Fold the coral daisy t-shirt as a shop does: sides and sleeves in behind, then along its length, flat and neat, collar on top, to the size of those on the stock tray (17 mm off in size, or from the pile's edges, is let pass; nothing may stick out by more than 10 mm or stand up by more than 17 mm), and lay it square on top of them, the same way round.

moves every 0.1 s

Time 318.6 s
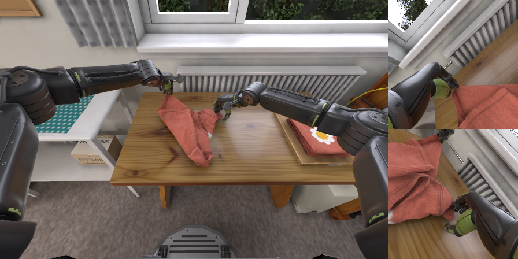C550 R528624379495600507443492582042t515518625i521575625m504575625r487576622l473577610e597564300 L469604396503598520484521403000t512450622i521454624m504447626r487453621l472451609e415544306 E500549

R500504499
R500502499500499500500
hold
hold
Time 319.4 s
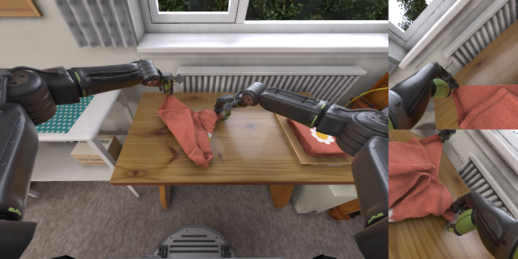C550 R528624379495600507442492581032t515522625i521570625m504569625r487571622l473574610e596564301 L469604396503598520484521403000t512450622i521454624m504447626r487453621l472451609e415544306 E500549

Ri500495500m500495500r500495500
Rt500506500i500495500m500495500r500495500l500496500
Rt500506500i500495500m500495500r500495500l500495500
Rt500506500i500495500m500495500r500495500
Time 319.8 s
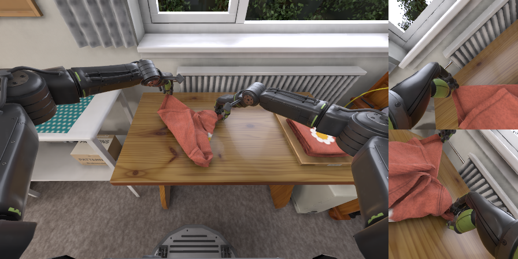C550 R528625379495600507442492581021t515528625i521564625m504564626r487565622l473569610e596564301 L469604396503598520484521403000t512450622i521454624m504447626r487453621l472451609e415544306 E500549

Rt500506500i500495500m500494500r500495500l500495500
Rt500507499i500495500m500494500r500495500l500495500
Rt500507499i500495500m500494500r500495500l500494500
Rt500506500i500494500m500494500r500495500l500494500
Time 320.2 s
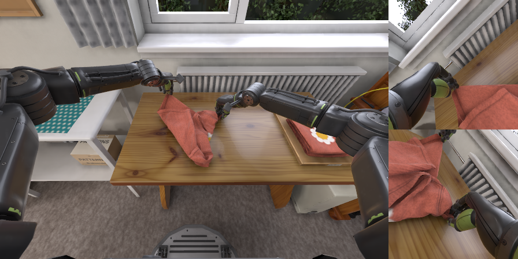C550 R528625379495600507442492581006t515536624i521558626m504555626r487557622l472562610e596565300 L469604396503598520484521403000t512450622i521454624m504447626r487453621l472451609e415544306 E500549

Rt500504500i500494500m500494500r500495500l500494500
Rt500505500i500494500m500494500r500495500l500494500
Rt500506499i500493499m500494499r500495500l500494500
Rt500507499i500493498r500495500l500494500
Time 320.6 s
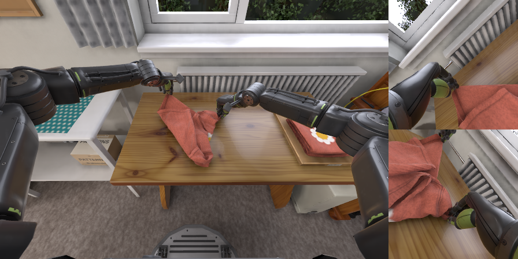C550 R528625379495600507442491581000t515538625i521553626m504550626r487551622l472554610e596565300 L469604396503598520484521403000t512450622i521454624m504447626r487453621l472451609e415544306 E500549

Ri500495499m500498499r500495500l500494499
Rt501520493i499488496m501494497
Rt504534483i498480491m501489494
Rt506545473i497474487m501486492
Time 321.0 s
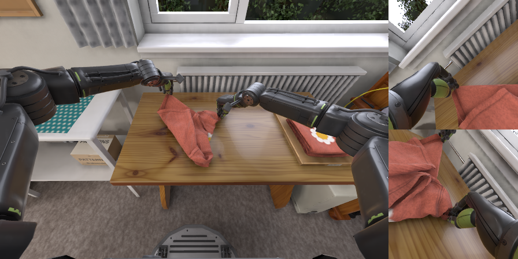C550 R528625379495600507442492581000t515539625i521552626m503548626r487547622l472549609e596565300 L469604396503598520484521403000t512450622i521454624m504447626r487453621l472451609e415544306 E500549

hold
Ri497473486
hold
Rm501487492
hold
hold
Rt505544474
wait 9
R502494502501501501500 L498497499
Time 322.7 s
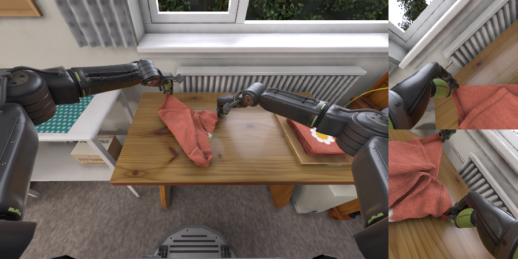C550 R528625379495600507442492581000t516541625i522553626m504547625r487547622l472549609e596565300 L469604396503598520484521403000t512450622i521454624m504447626r487453621l472451609e415544306 E500549

R505487505502503501500 L497495499501500500500
R507482507503504501500 L497493499502499500500
R508480508503504501500 L497492498
R509478509503504501500 L497490498501500500500
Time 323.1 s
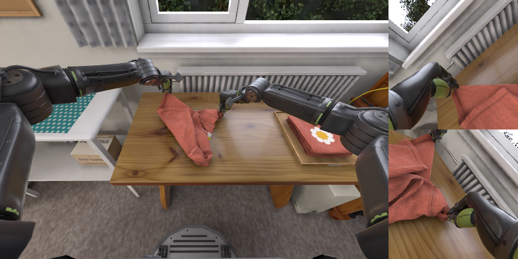C550 R531619382494599510446488583000t516541625i522553626m504546625r487547622l472549609e598563300 L468602396503598522485522404000t512450622i521454624m504447626r487453621l472451609e414543305 E500549

R510477509503504502500 L496489498502499499500
R509475509503505502500 L496487498
R509472509503505502500 L496485498501499500500
R508469507503506502500e504487498 L495483498502499500500
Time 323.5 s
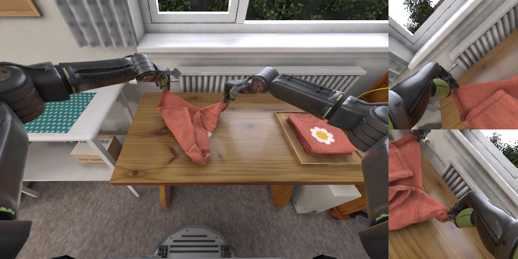C550 R535608387492598515452483586000t516541625i522553626m504546625r487547622l472549609e599559299 L466597396503597524486524404000t512450622i521454624m504447626r487453621l472451609e412541304 E500549

R508469506504506502500e503486499 L495483497e495490495
R505466504504506502500 L495480496502500500500
R503463502504506502500 L495478496503499500500
R501461499505506502500 L494476496504498499500
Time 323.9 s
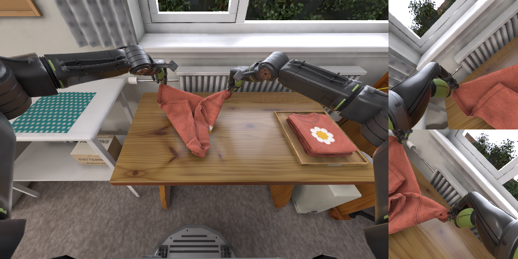C550 R538594390491597522461476589000t516541625i522553626m504546624r487547622l472549609e601553298 L464588395503596527487528405000t512450622i521454624m504447626r487453621l472451609e409537302 E500549

R500459497506505502500 L494472495505498499500
R500456495506505501500 L494468492505499500500
R499453494506505502500e503482496 L493464490505499500500e490485490
R499451493507505502500e503481496 L493460489506498499500e490483488
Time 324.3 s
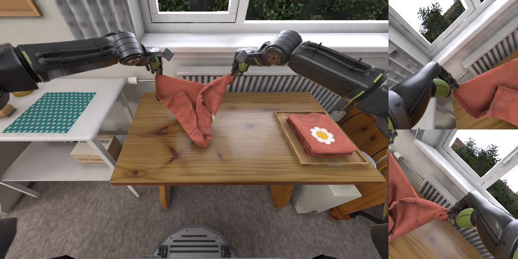C550 R538575389490594531469467589000t516542625i522553627m504546624r487547622l472549609e604547296 L462575392503594534490535407000t512450622i521454624m504447626r487453621l472451609e404532298 E500549

R499449491507505502500e502482496 L493457488506498499500e490484488
R499449490506505502500e501483497 L494456486506498500500e490484487
R498449489506505502500e500482497 L494456485506498500500e491484487
R498451488507505502500e499483497 L495457484506498499500e491485486
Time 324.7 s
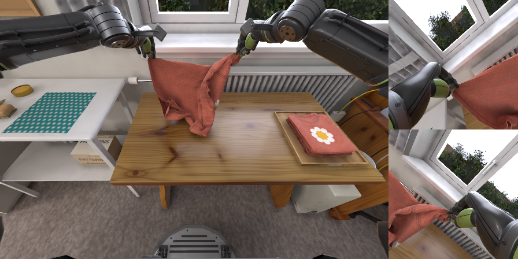C550 R537553385490590541477457588000t516542625i522553627m504546624r487547622l472549609e605539294 L459556387503590543493544410000t512450622i521454624m504447626r487453621l472451609e399524292 E500549

R499453488507505502500e499484497 L496459483506498499500e493487487
R499454487507505501500e498484497 L497460482506498500500e493488487
R499456485507505501500e498484496 L497462481506499500500e494488488
R499457482506504501500e499484495 L498464479506498500500e493488487
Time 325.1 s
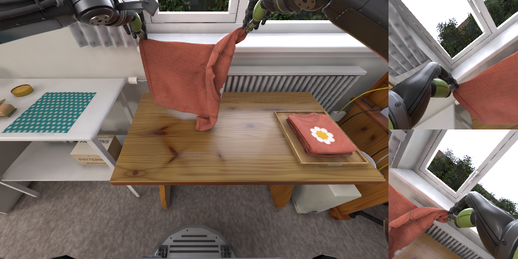C550 R537532381491585552485448584000t516542625i522553627m504546624r487547622l472549609e605531292 L458539380502586552496552415000t512450621i521455624m504447627r487453621l472451609e396519286 E500549

R499457478506503501500e500484494 L498463476506498500500e494488486
R498459475507503501500e500484493 L499464474506498500500e494489485
R499461473507504500500e501484492 L498467472506498500500e494490485
R499465472506504500500 L499470472506498500500e494491486
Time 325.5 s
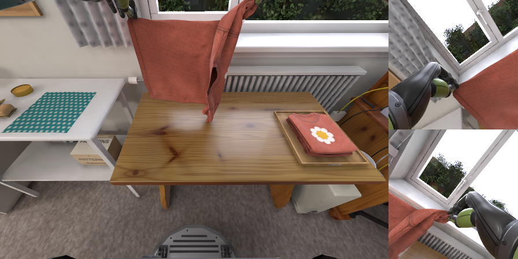C550 R537514371493579560490439579000t516542625i522553627m504546624r487547622l472549609e605524289 L457523370501580560498560420000t512450621i521455623m504447627r487453621l472451609e393514279 E500549

R499469471506503501500 L499473472506498500500e495491487
R499474472506503501500 L499477472506498500500e494493487
R500479473505503501500 L500481472505498500500e495494488
R500483473505503500500 L500486473504499500500e495496488
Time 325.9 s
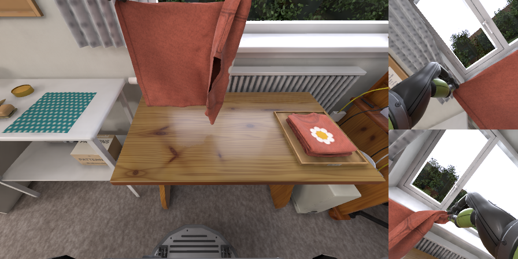C550 R537503359495574568495432573000t516542625i522553627m504546624r487547622l472549609e606520285 L457513358499575566501567425000t512450621i521455623m504447627r487453621l472451609e391511274 E500549

R500485473505502500500 L500488474504500500500e494497488
R499487474504501500500 L500489474504500500500
R499489475504501500500 L500490474504500500500
R500491475504502500500 L500492475503500500500
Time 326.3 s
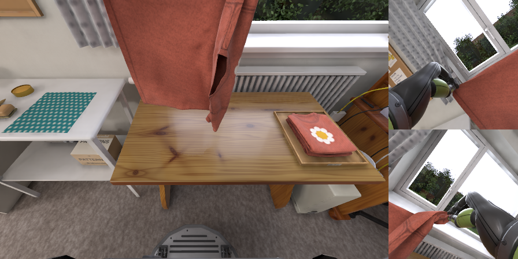C550 R537498350496569572496428569000t516542625i522554627m504546624r487547622l472549609e608517282 L457509349499571571501571429000t512450621i521455623m504447627r487453621l472451609e388510269 E500549

R500491475503502500500 L500492476503500500500
R500493477503501500500 L499494477503500500500
R500495478503501500500 L500495478503500500500
R500495479503501500500 L500496480502500501500e497497490
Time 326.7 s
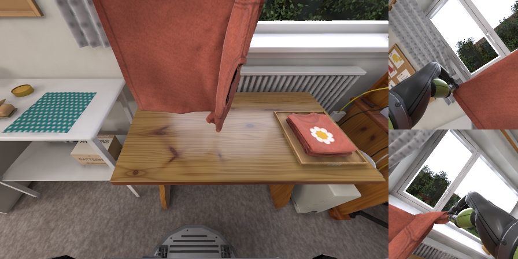C549 R537494339498564576498424564000t516542625i522554627m504546624r487547622l472549609e609515279 L457506338500567574501574433000t512450621i521455623m504447627r487453621l472451609e386510265 E500549

R500497481502501500500 L500497482502500501500e497497490
R500498483502501500500 L500498484502500500500e497498492
R499498486502501500500 L500499486502500500500
R500499492 L500500492
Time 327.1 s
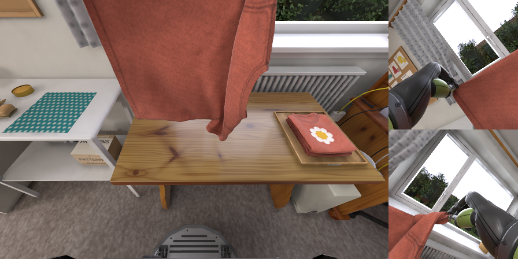C549 R537494332499562579499421562000t516542625i522554627m504546624r487547622l472549609e610514278 L457505331499564577500577436000t512450621i521455623m504447627r487453621l472451609e384509261 E500549

hold
L500499500
hold
hold
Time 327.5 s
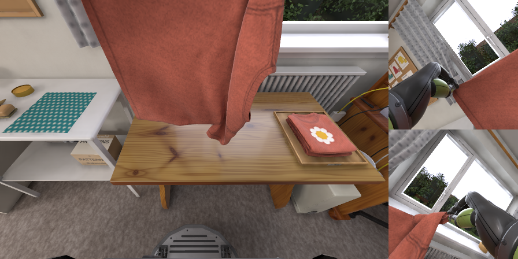C549 R537494331499562579499421562000t516542625i522554627m504546624r487547622l472549609e610514277 L457505330499564577500577436000t512450621i521455623m504447627r487453621l472451609e384509261 E500549

hold
hold
hold
hold
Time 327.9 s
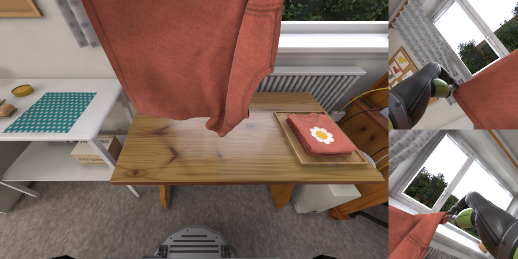C549 R537494331499562579499421562000t516542625i522554627m504546624r487547622l472549609e610514277 L457505330499564577500577436000t512450621i521455623m504447627r487453621l472451609e384509261 E500549

hold
hold
hold
hold
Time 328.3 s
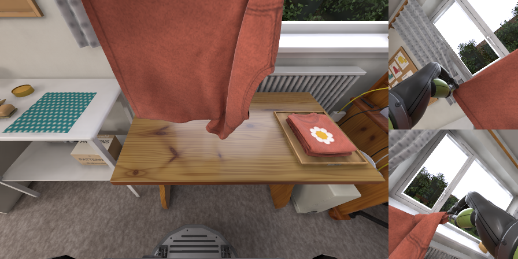C549 R537494331499562579499421562000t516542625i522554627m504546624r487547622l472549609e610514277 L457505330499564577500577436000t512450621i521455623m504447627r487453621l472451609e384509261 E500549

hold
hold
hold
hold
